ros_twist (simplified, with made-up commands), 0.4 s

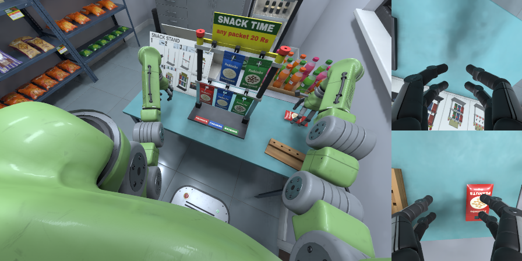R 692 -295 90, 0 0 -100, 100 -6 0, 85, tips 19 -51 147, 18 50 147, -18 50 147, -18 -50 147. L 534 417 90, 16 6 -99, -37 93 0, 32, tips 18 24 147, 18 -24 147, -18 -24 146, -18 24 146. Base. Camera 98 28 637, 47 21 -86, 40 -92 0

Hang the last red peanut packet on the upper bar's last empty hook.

right_twist: {linear: {x: 0.001, y: -0.001, z: 0.000}, angular: {x: 0.00, y: 0.00, z: 0.00}}
right_gripper: {position: 0.085}
right_thumb: {thumb_x: 0.000, thumb_y: 0.000, thumb_z: 0.000}
right_index: {index_x: 0.000, index_y: 0.000, index_z: 0.000}
right_middle: {middle_x: 0.000, middle_y: 0.000, middle_z: 0.000}
right_ring: {ring_x: 0.000, ring_y: 0.000, ring_z: 0.000}
left_twist: {linear: {x: 0.000, y: -0.001, z: 0.001}, angular: {x: 0.00, y: 0.00, z: 0.00}}
left_gripper: {position: 0.032}
left_thumb: {thumb_x: 0.000, thumb_y: 0.000, thumb_z: 0.000}
left_index: {index_x: 0.000, index_y: 0.000, index_z: 0.000}
left_middle: {middle_x: 0.000, middle_y: 0.000, middle_z: 0.000}
left_ring: {ring_x: 0.000, ring_y: 0.000, ring_z: 0.000}
cmd_vel: {linear: {x: 0.166, y: -0.031}, angular: {z: -0.004}}
